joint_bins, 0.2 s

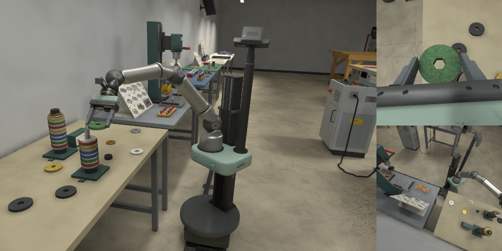R joints 25 35 33 64 12 48 136, 761 34 256, 59 43 -68, 59 -81 0, 75. Torso joints 351. Base. Camera 1170 996 601, -65 -69 -33, -74 67 3

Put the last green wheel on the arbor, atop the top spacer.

134 136 130 101 125 151 124 150 128 128 128 128
